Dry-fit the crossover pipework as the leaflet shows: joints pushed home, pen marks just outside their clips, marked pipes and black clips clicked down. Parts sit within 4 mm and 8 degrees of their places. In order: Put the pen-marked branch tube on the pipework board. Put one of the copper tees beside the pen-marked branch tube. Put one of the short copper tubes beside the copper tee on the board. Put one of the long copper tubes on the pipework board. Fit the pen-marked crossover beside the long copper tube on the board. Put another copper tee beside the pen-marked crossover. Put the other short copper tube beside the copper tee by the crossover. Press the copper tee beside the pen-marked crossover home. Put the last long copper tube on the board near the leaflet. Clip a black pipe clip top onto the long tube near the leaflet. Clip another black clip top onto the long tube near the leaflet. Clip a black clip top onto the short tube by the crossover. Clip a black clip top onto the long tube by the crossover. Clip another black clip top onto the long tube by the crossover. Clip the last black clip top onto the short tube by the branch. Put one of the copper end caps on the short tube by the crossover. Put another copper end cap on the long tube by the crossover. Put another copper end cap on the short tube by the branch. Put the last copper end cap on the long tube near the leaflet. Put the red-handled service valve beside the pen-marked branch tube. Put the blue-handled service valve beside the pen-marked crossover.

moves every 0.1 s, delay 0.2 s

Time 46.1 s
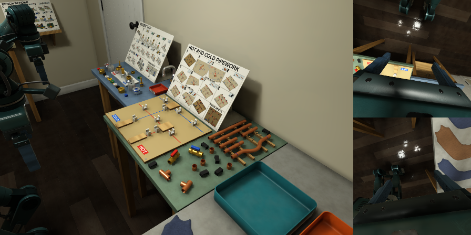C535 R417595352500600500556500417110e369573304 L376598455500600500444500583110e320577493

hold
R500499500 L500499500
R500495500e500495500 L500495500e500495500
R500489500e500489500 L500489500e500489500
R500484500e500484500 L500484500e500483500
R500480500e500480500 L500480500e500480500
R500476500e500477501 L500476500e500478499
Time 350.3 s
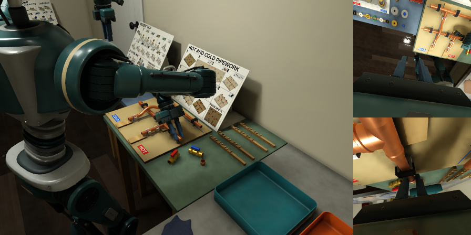C535 R504662444538575446582500557019e520585418 L425582516500600500558500418030e351522507

R498500503
R498500503
R498500503
R498500504
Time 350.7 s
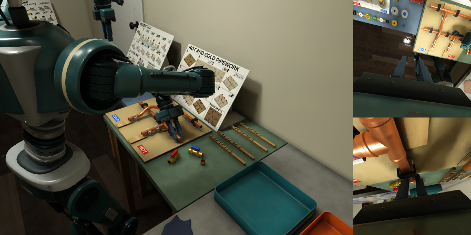C535 R503662445538575446582500557019e519585419 L425582516500600500558500418030e351522507

R497500504
R497500503
R498500503e498495506
R498500503e498493507
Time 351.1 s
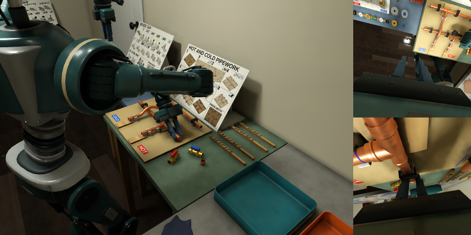C535 R502662446538575446582500557019e518585421 L425582516500600500558500418030e351522507

R498500504e498494506
R498500503e498497504
R498500502
R498500502
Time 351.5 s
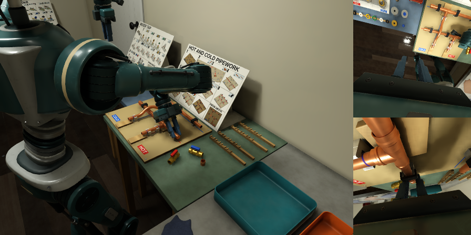C535 R501662448538575446582500557019e517583423 L425582516500600500558500418030e351522507

hold
R498500502
hold
hold
hold
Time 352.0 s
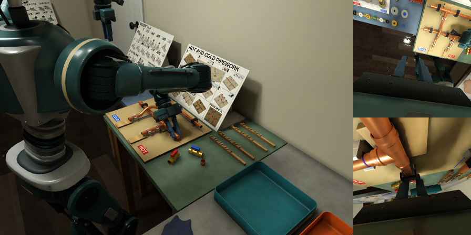C535 R501662448538575446582500557019e517583424 L425582515500600500558500418030e351522507

hold
R499500501
R499500500501499501514
R500500500500499501508
R500500500500500500500
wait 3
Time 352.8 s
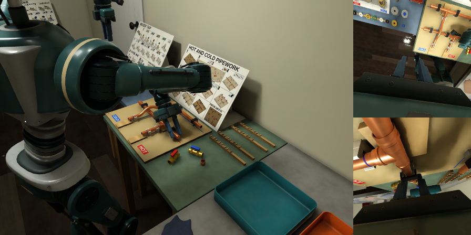C535 R501662448538575446582500558027e517583424 L425582516500600500558500418030e351522507

R500498499
R500496499
R501493500
R501491499
R502489498501501500500
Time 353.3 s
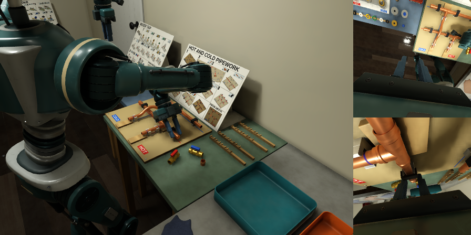C535 R501661447538575446582500558027e517583423 L425582516500600500558500418030e351522507

R504487497503502501504
R508487495506503501500
R512488493508504500500
R517490491511506500500
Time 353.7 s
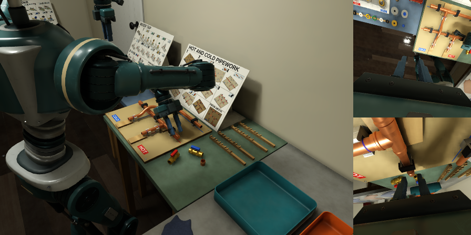C535 R502656447537577448583499556031e520580421 L425582516500600500558500418030e351522507

R519492490514508501500
R519494489515508501500
R518495490516508501500
R516497491516509501500
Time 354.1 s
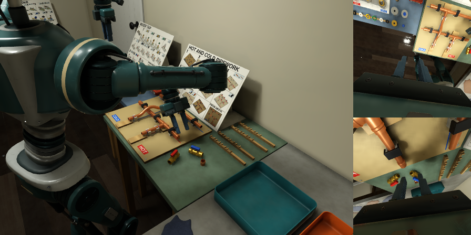C535 R509652443532585458587491548031e527575408 L425582516500600500558500418030e351522507

R515499492516509501500
R514500493516508501500
R513500494516508501500
R513500494516509501500
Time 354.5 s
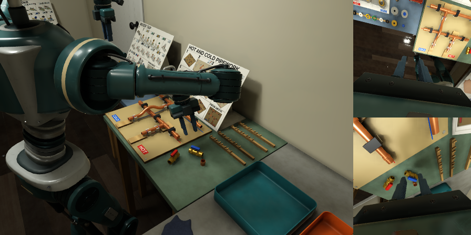C535 R516651439526593476593482533031e532572389 L425582516500600500558500418030e351522507

R513501494516509501500
R513501494516508501500
R513501494516508500500
R513500494516509500500
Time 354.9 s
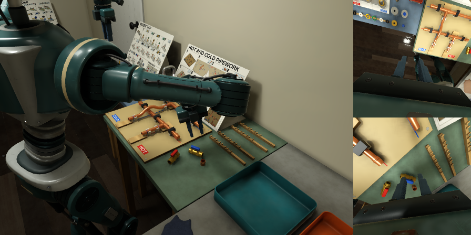C535 R522651436523597496596478516031e532570372 L425582516500600500558500418030e351522507

R513499494516509501500
R513499493516508501500
R511500493517508501500
R508501490517508501500
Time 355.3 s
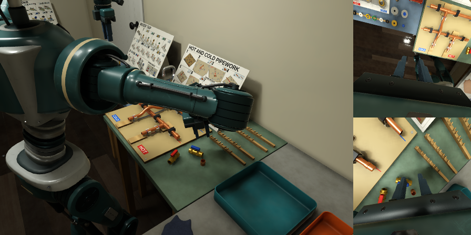C535 R527651434523596517597477497031e528569357 L425582516500600500558500418030e351522507

R504501487516508501500
R499501484516509501500
R496502481516509500500
R494502479516508500500e480493472 Le500500500
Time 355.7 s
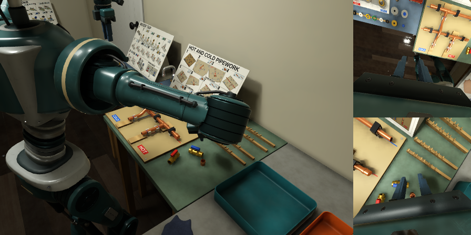C535 R531651429525589537596482480031e523566344 L425582516500600500558500418030e351522507

R492502477516508501500
R492503478516508501500
R492505479515508501500e479503478 Le500500500
R494506484512506501500e482507483 Le500500500
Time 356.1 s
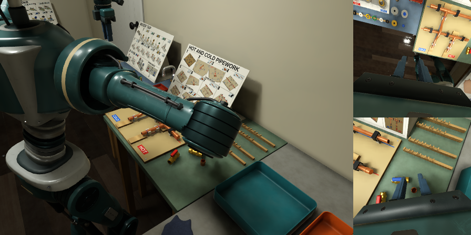C535 R528652420530579554593489464031e514563331 L425582516500600500558500418030e351522507

R495508488509504501500e485510487 Le500500500
R497511493506503500500e494509495
R499514496504502500500e509503509
R500513499502501500500e519498517
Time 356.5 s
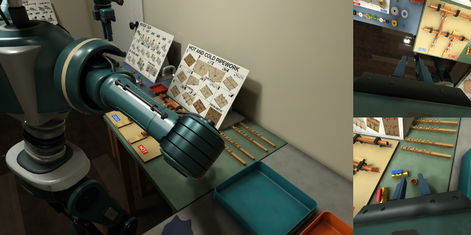C535 R525655413534568565589498455031e506565323 L425582516500600500558500418030e351522507

R501511501e518497518
R501507502e513499513
R501504501e508499509
R499503500e504500504
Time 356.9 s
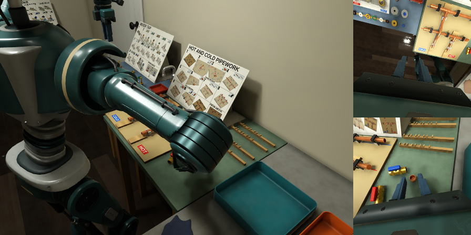C535 R525660412535566566588500453031e512566328 L425582516500600500558500418030e351522507

hold
R500500500
hold
hold
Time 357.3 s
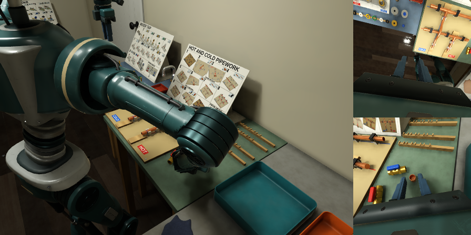C535 R525662412535566566588500453031e514566331 L425582516500600500558500418030e351522507

R501501500
R501502501
R501504502e507500509
R501506502
R501507502
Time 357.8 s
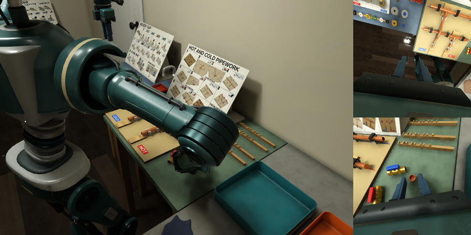C535 R525662413536566566588500453031e514566331 L425581516500600500558500418030e351522507

R501507502
R502506502
R502506503
R501505502
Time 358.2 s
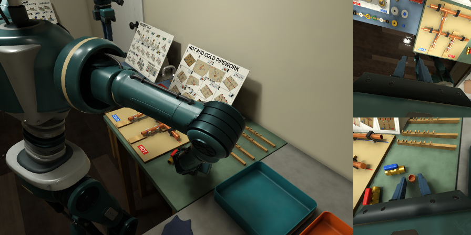C535 R526665414536566566588500453031e518566337 L425582516500600500558500418030e351521507

R501503501
hold
hold
R499500500500500500469
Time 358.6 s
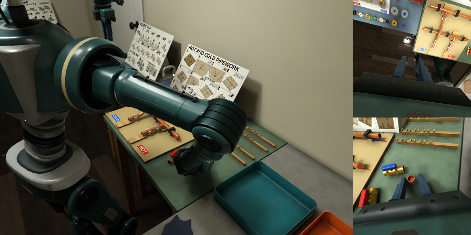C535 R527667414536566566588500453031e521567340 L425582516500600500558500418030e351521507

hold
hold
hold
hold
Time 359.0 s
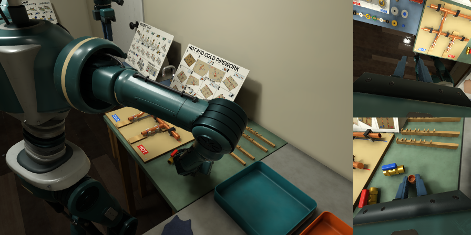C535 R526667414536566566588500453019e521567340 L425582516500600500558500418030e351521507

hold
R500499501
R501497501
R501494501
R502491501
R503489503499499500500e494494490
R503487505497498500500e495493492 Le500498500
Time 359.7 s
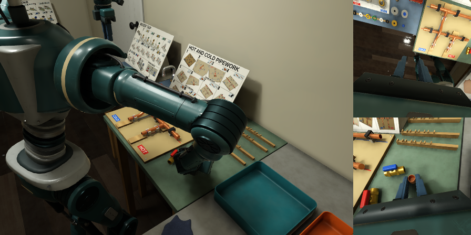C535 R527665415535566566588500453019e520566339 L425582516500600500558500418030e351521507

R504488509494497500500
R506489511491496499500
R507489515489494499500
R506491517487493499500
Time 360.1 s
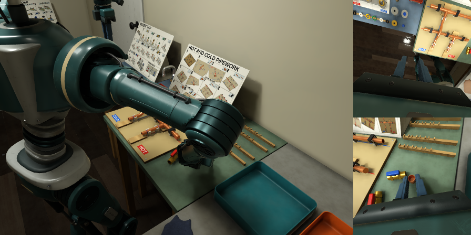C535 R528660417534569564589498455019e517564335 L425582516500600500558500418030e351521507

R506492519486492499500
R506492519485492499500
R506492519484492499500
R505493519483491500500
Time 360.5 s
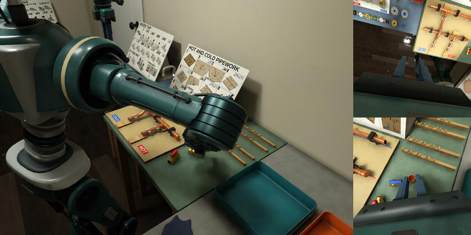C535 R531656424530579553593489465019e519563338 L425582516500600500558500418030e351521507

R504494519482491500500
R502496519483491499500
R500497518483491499500
R498499517483491499500
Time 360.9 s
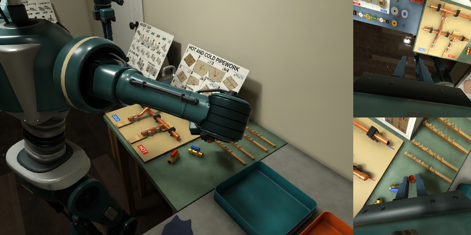C535 R533653433524590536596481482019e525566348 L425582516500600500558500418030e351521507

R498500517483492499500
R498500517483492499500
R497499517483491499500
R497499518484491499500
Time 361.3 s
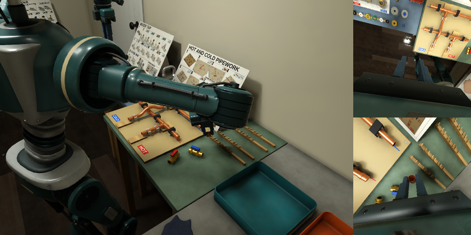C535 R533652440523596515597477500019e530570364 L425582516500600500558500418030e351521507

R498499518484491499500
R499499518484492499500
R499499517483492498500
R498499516483491498500
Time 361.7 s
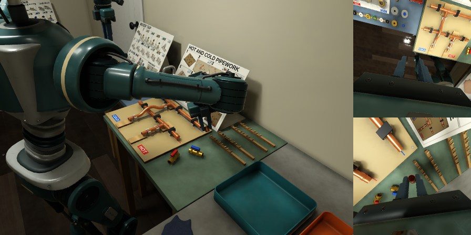C535 R532652448523597494596478519019e532572382 L425582516500600500558500418030e351521507

R498500514484491499500
R499501513484491499500
R500503510483491499500
R500504508483491499500
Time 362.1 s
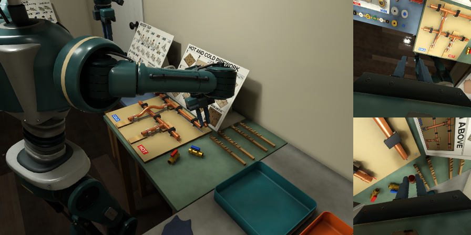C535 R531651455527592473592484536019e529574401 L425582516500600500558500418030e351521507

R499505506485492499500
R499506505487493499500
R500508503489494499500
R500510502492495499500
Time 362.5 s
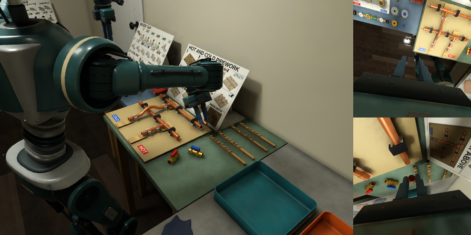C535 R531653459533583455586493551019e523577416 L425582516500600500558500418030e351521507

R499511502495497499500
R499512502
R500512501499500500500
R500510500
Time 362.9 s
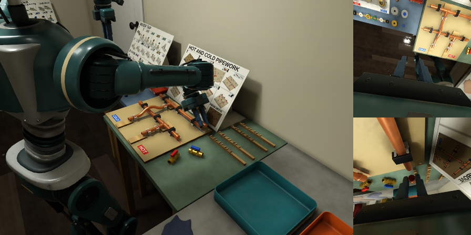C535 R531657460538576447582499557019e518581423 L425582516500600500558500418030e351521507

R500507500
R500504500
R500502500
hold
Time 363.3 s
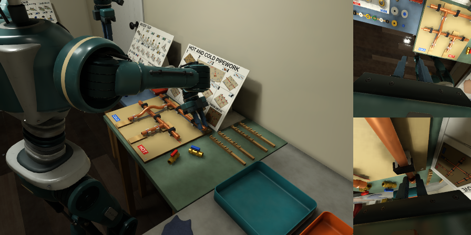C535 R531661460538575446582500557019e516584425 L425582516500600500558500418030e351521507

hold
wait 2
R500500501
R500501501
R499501501
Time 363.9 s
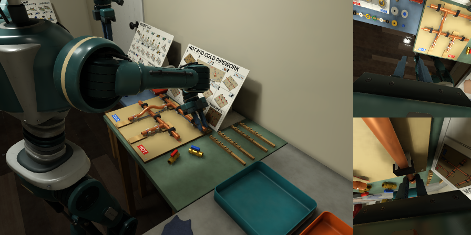C535 R531662460538575446582500557019e516584425 L425582516500600500558500418030e351521507

R498501501
R498500501
R498500502
R498500503
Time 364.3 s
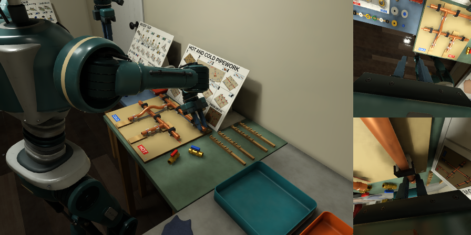C535 R530662461538575446582500557019e515584425 L425582516500600500558500418030e351521507

hold
R499500502
R499500503
R498500503
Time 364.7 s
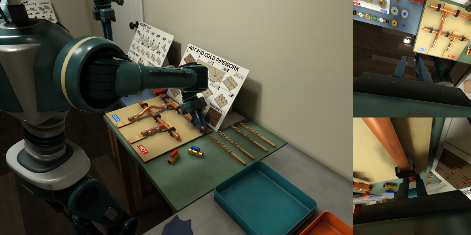C535 R529662462538575446582500557019e515584426 L425582516500600500558500418030e351521507

R498500503
R498500503
R497500504
R497500504
